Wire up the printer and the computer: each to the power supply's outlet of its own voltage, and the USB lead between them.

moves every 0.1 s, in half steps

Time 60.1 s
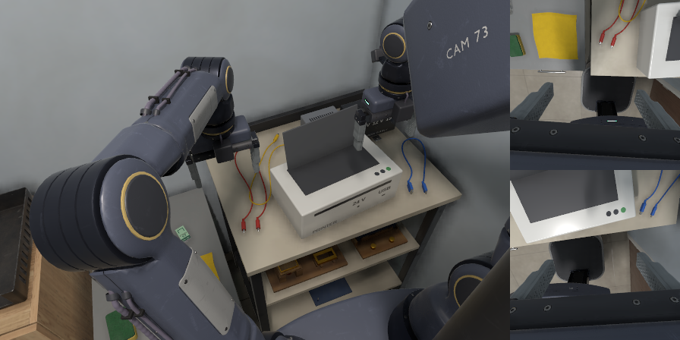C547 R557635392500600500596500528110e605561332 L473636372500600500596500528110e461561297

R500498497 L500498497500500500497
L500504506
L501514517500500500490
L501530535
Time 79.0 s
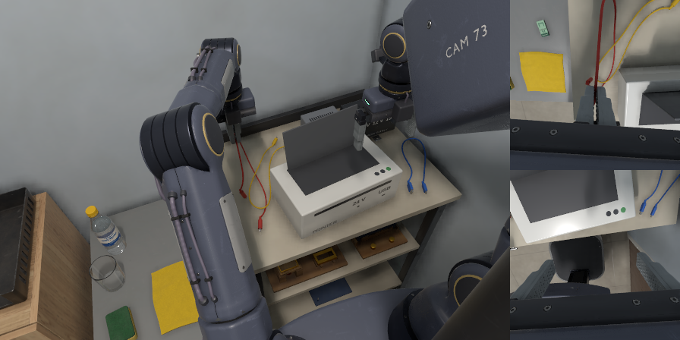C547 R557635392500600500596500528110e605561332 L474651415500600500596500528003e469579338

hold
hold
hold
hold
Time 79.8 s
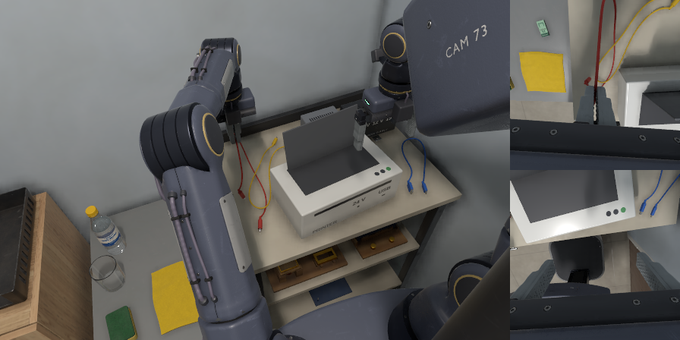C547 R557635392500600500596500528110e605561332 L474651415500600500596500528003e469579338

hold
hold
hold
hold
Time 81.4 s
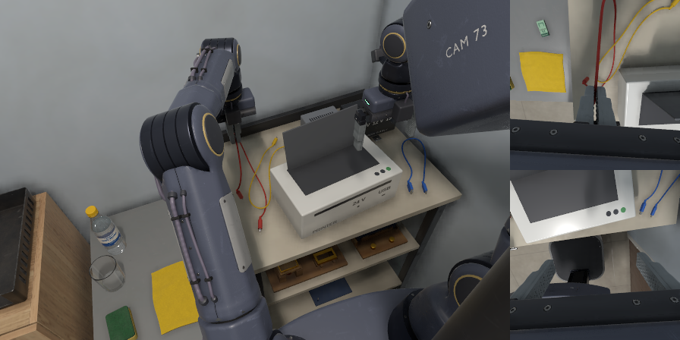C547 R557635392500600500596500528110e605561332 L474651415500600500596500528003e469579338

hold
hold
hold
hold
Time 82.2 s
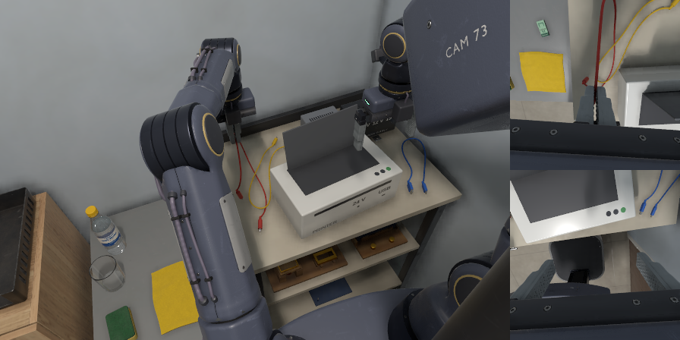C547 R557635392500600500596500528110e605561332 L474651415500600500596500528003e469579338

hold
hold
hold
hold
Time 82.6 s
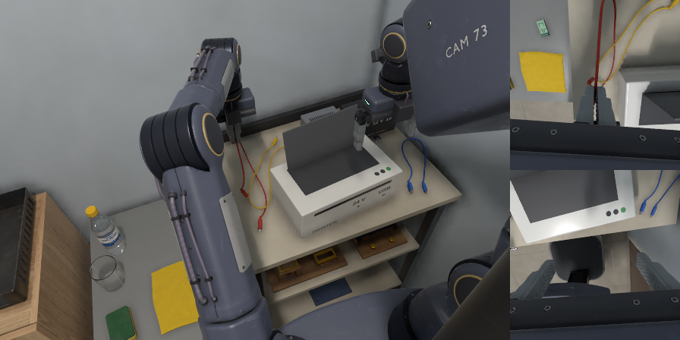C547 R557635392500600500596500528110e605561332 L474651415500600500596500528003e469579338

hold
hold
hold
hold
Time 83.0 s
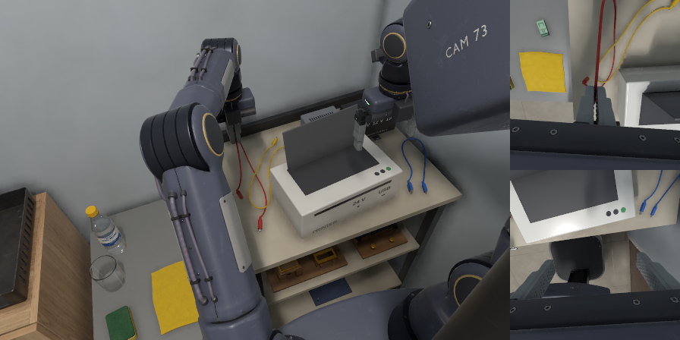C547 R557635392500600500596500528110e605561332 L474651415500600500596500528003e469579338

hold
hold
hold
hold
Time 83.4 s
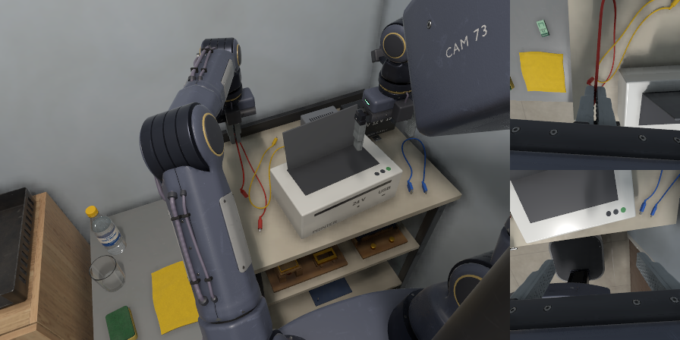C547 R557635392500600500596500528110e605561332 L474651415500600500596500528003e469579338

hold
hold
hold
hold
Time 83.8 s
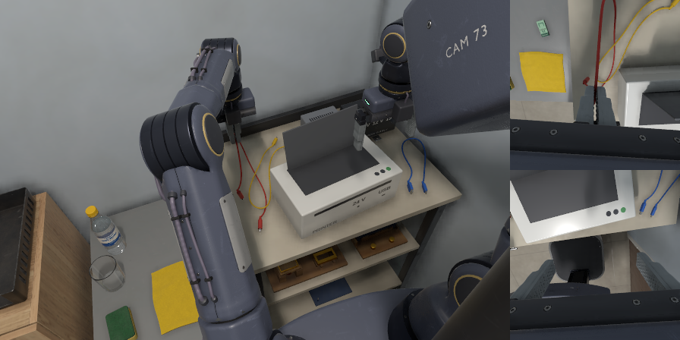C547 R557635392500600500596500528110e605561332 L474651415500600500596500528003e469579338

hold
hold
hold
hold
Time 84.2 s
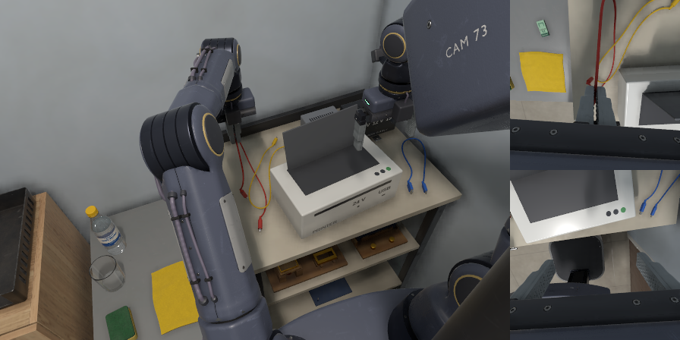C547 R557635392500600500596500528110e605561332 L474651415500600500596500528003e469579338

hold
hold
hold
hold
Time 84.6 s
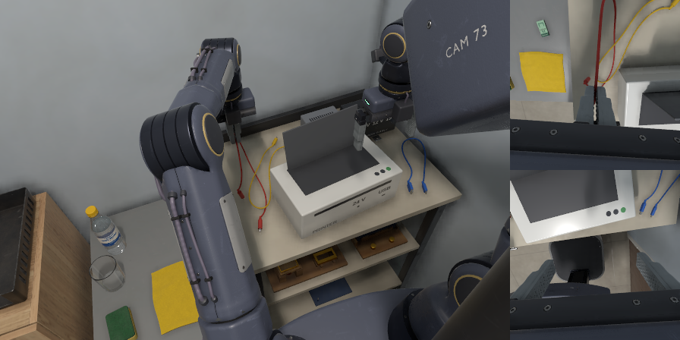C547 R557635392500600500596500528110e605561332 L474651415500600500596500528003e469579338

hold
hold
hold
hold
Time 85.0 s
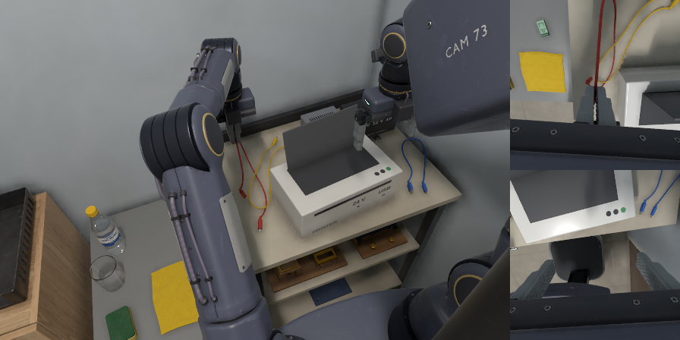C547 R557635392500600500596500528110e605561332 L474651415500600500596500528003e469579338

hold
hold
hold
hold
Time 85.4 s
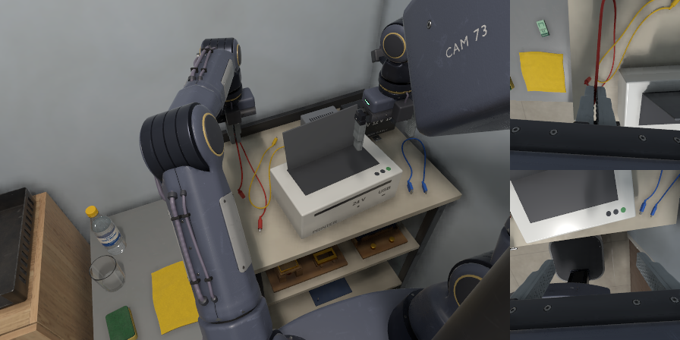C547 R557635392500600500596500528110e605561332 L474651415500600500596500528003e469579338

hold
hold
hold
hold
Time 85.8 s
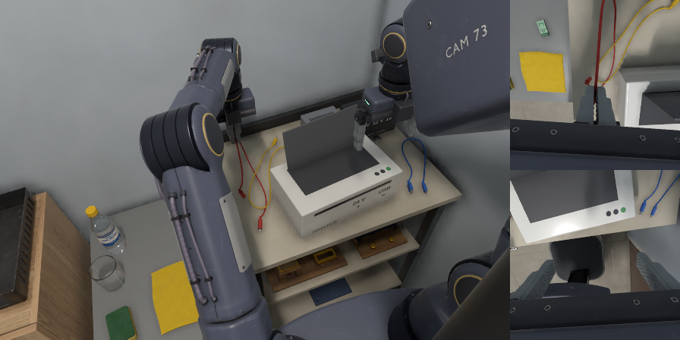C547 R557635392500600500596500528110e605561332 L474651415500600500596500528003e469579338

hold
hold
L498500493
L496504489500498500500
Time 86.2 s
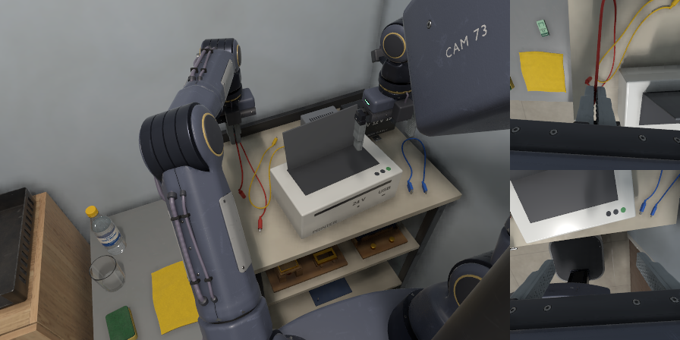C547 R557635392500600500596500528110e605561332 L474651415500600500596500528003e469579338

L493508481500492500500
L491512476500490500500
L490514472500488500500
L490516475500490500500
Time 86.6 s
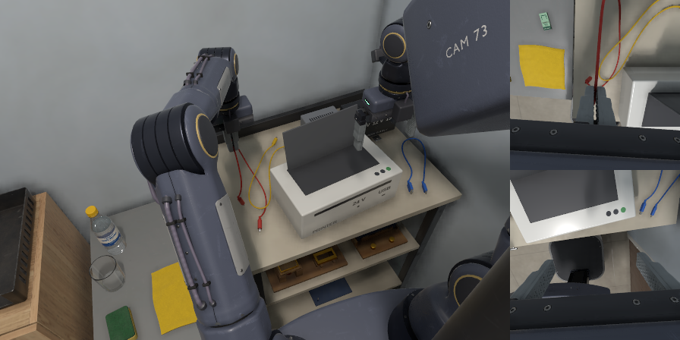C547 R557635392500600500596500528110e605561332 L472654410500600500594500535003e467577335

L492520482500490500500
L494524492500492500500
L496528499500494500500
L497532503500496500500
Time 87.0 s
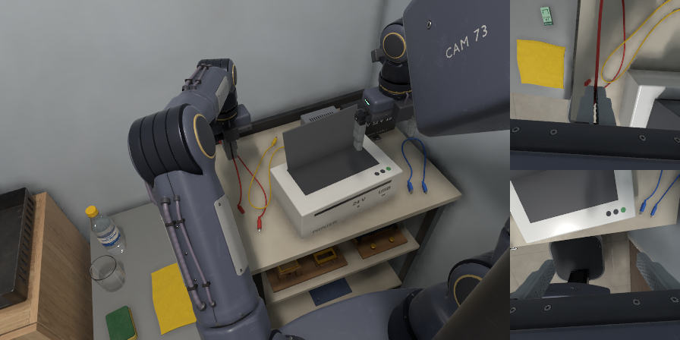C547 R557635392500600500596500528110e605561332 L471659409500600500592500540003e467577334

L496530504500496500500
L496530504501496501500
L495530506501496501500
L494528510500496500500
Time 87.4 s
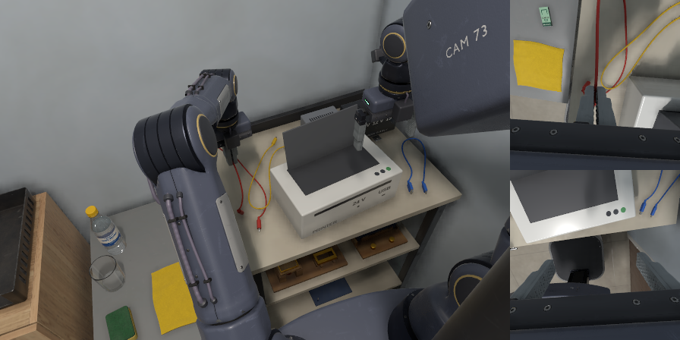C547 R557635392500600500596500528110e605561332 L470666411499600500591500542003e467579337

L492526515
L494526516500498500500
L494524516503496500500
L494524516
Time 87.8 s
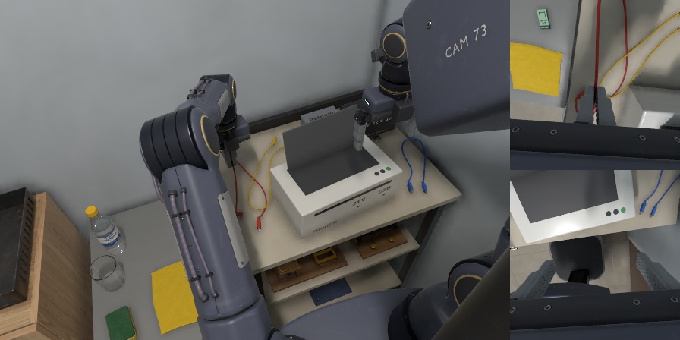C547 R557635392500600500596500528110e605561332 L468671415500600501590500544003e466583341

L493524517500498500500
L493524517500498500500
L493526517500496500500
L493526517
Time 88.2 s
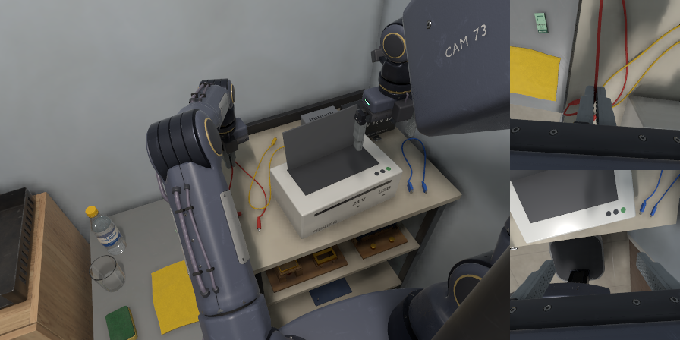C547 R557635392500600500596500528110e605561332 L467677418500600500589500546003e466587345

L494526516500498500500
L493524517501498501500
L493524517501496501500
L493524517
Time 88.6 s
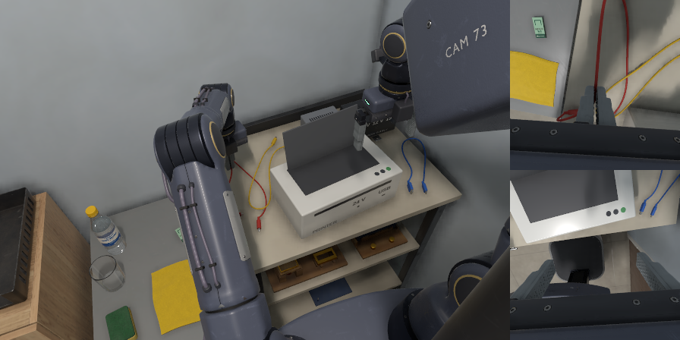C547 R557635392500600500596500528110e605561332 L465682422499600500588501548003e467593349

L494524516501498499500
L494528516501498499500
L493526517500498500500
L493526517500498500500
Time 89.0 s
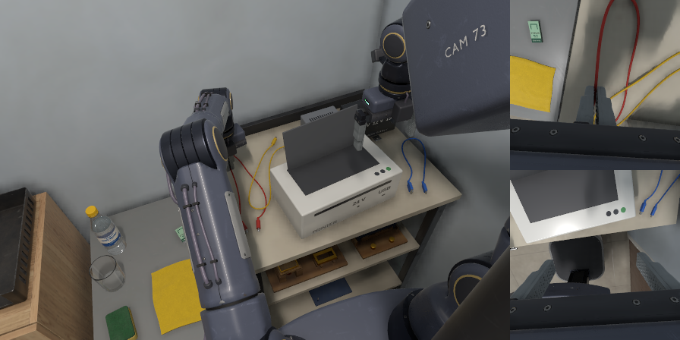C547 R557635392500600500596500528110e605561332 L464688426500600500587500549003e466598353

L494526516500498500500
L494526516
L494526516500498500500
L494524516
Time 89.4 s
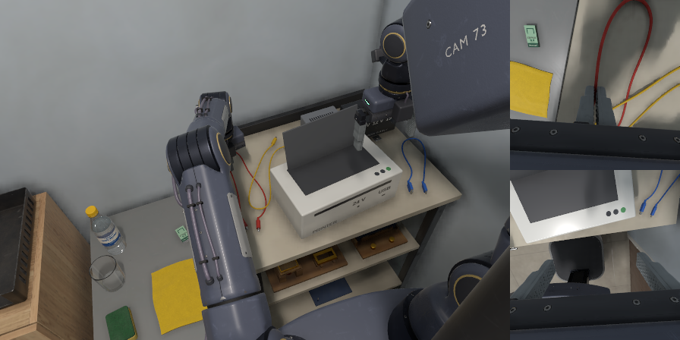C547 R557635392500600500596500528110e605561332 L463693430500600500586500550003e467605357

L494524516501498501500
L494524516
L491526516501498501500
L492526515
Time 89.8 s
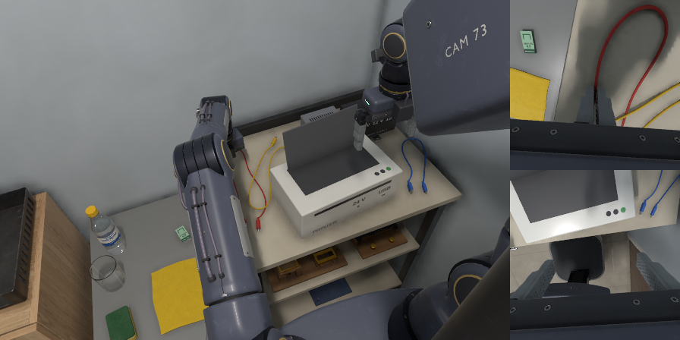C547 R557635392500600500596500528110e605561332 L461699434499600500586500551003e467612360

L495526514
L497524513
L496518510
L498510506
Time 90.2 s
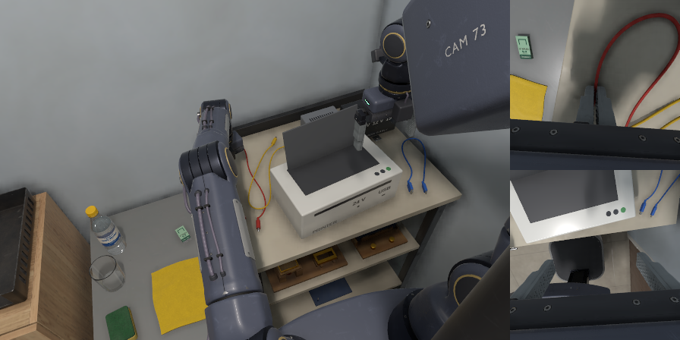C547 R557635392500600500596500528110e605561332 L461703436499600500586501551003e468619362

L500504500
hold
hold
hold
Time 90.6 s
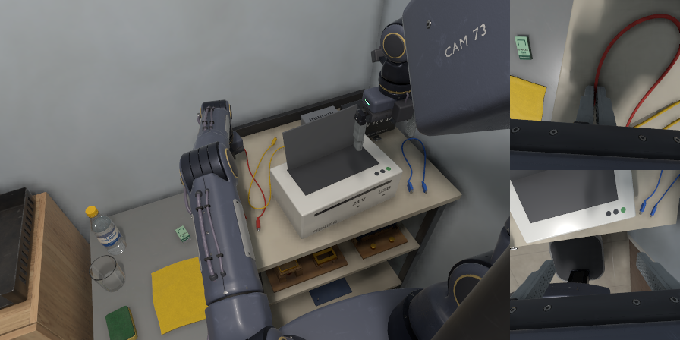C547 R557635392500600500596500528110e605561332 L461704437499600501586500551003e468620362

hold
hold
hold
hold
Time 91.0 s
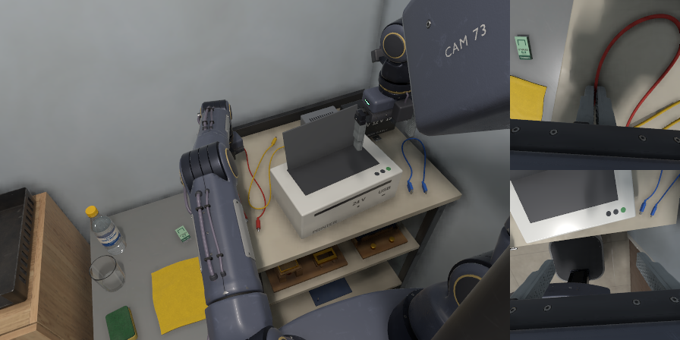C547 R557635392500600500596500528110e605561332 L461704437499600501586500551003e468620362

hold
hold
L499498499500500500524
hold
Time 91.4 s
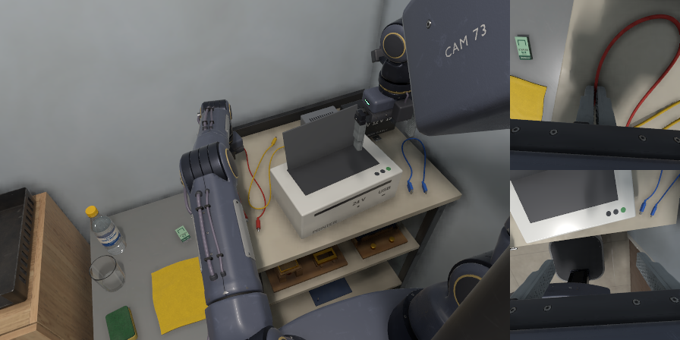C547 R557635392500600500596500528110e605561332 L460704437499600501586500551003e468620362

hold
hold
hold
hold
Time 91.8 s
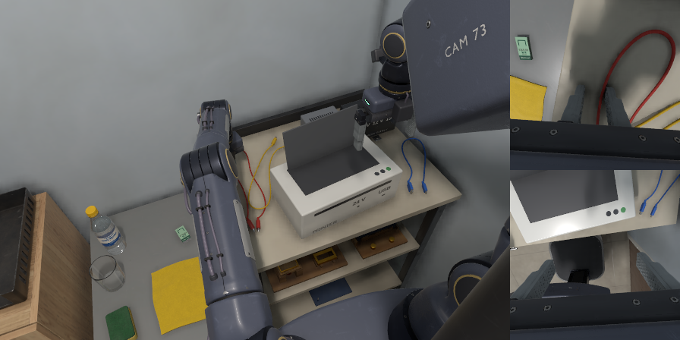C547 R557635392500600500596500528110e605561332 L460704437499600500586500551027e468620362

hold
hold
hold
L501484496500504500505
L504464493500508500500
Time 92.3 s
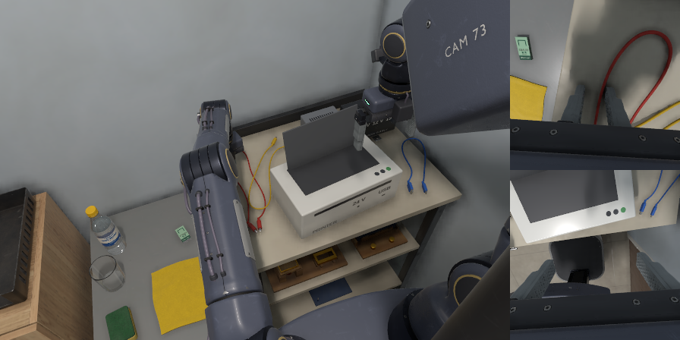C547 R557635392500600500596500528110e605561332 L460703437499600500586501551027e468620362

L505442491501514499500
L505432488501520499503
L505442486500528500500
L506462484500530500500
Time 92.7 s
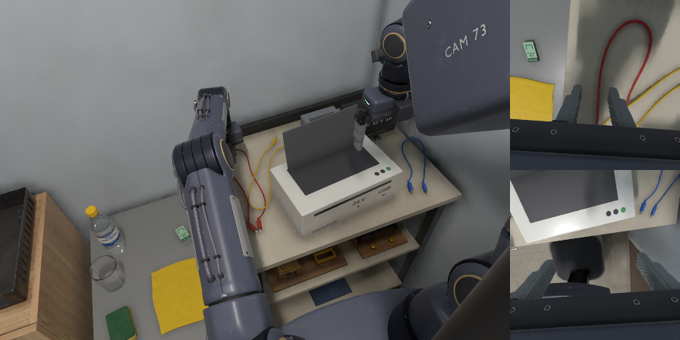C547 R557635392500600500596500528110e605561332 L461691435500600501592500538035e467611359

L508476485501532499500
L508482485501532499505
L508486485501534499500
L505484486503534500500
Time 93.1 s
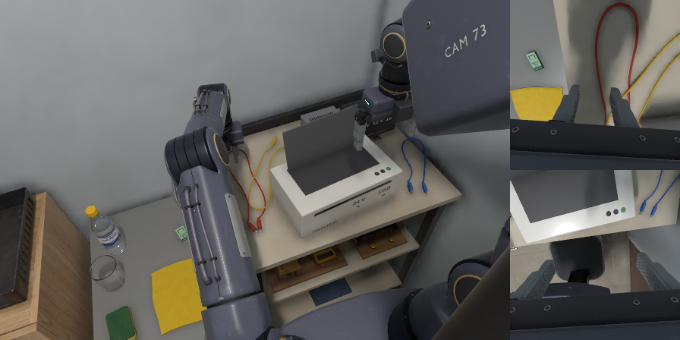C547 R557635392500600500596500528110e605561332 L463688432501600502599499516040e466605356

L506486484503532500500
L508484485501532499504
L508486485500534500500
L506484484500534500500
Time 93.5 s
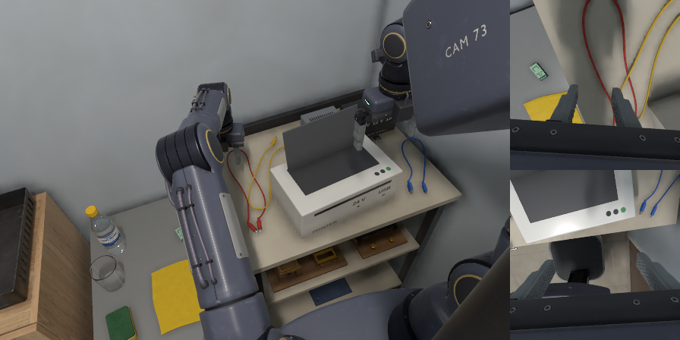C547 R557635392500600500596500528110e605561332 L464685430502600503600499492044e464601354

L508486485501534499500
L508484485501532499505
L508486485503532500500
L508484485503534500500
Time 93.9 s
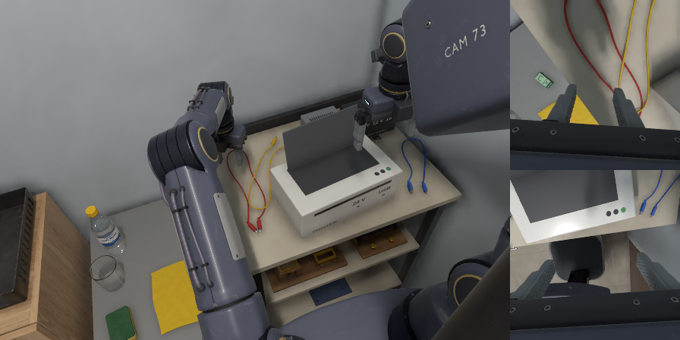C547 R557635392500600500596500528110e605561332 L466682427503600503595498469049e462597351

L506484484501534499500
L506484484501534499504
L508484485501534499500
L508486485501532499503
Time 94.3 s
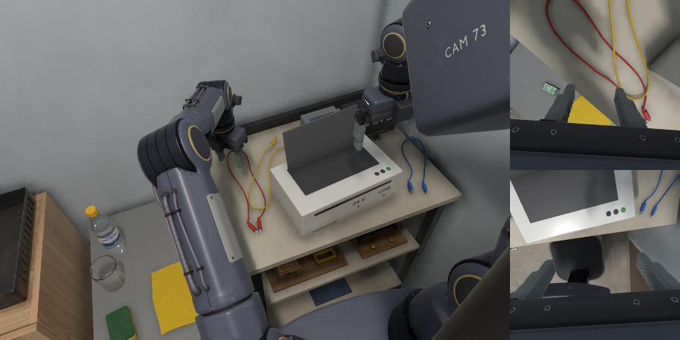C547 R557635392500600500596500528110e605561332 L467679425504600504585498447053e460594348

L508484485503532500500
L506486484503532500500
L506486484501534499500
L506486484501532499504
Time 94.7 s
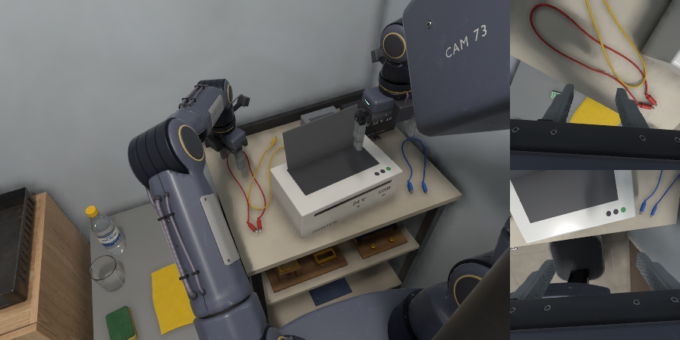C547 R557635392500600500596500528110e605561332 L469677422506600504570499429056e458592346

L508484485501532499500
L508484485501534499503
L506486484500534500500
L508486485503532500500
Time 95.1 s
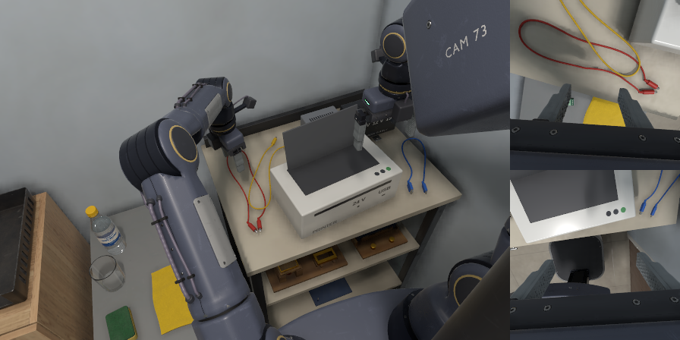C547 R557635392500600500596500528110e605561332 L470674419507600503551499414063e456590343

L508484485503532500500
L508484485503532500503
L506488487500526500500
L504492490500518500500
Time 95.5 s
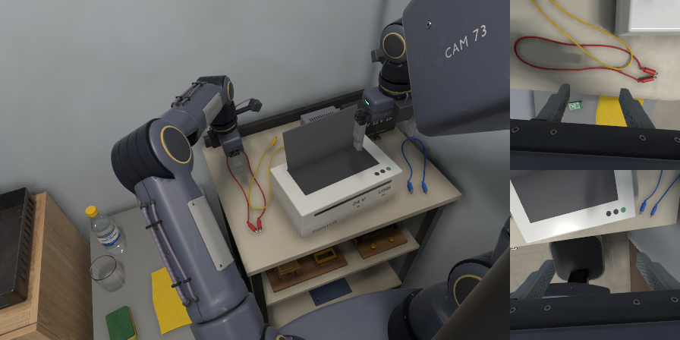C547 R557635392500600500596500528110e605561332 L472671417508600503531500405066e455588341

hold
L501498496501504499500
L500498497
L500498497500500500500
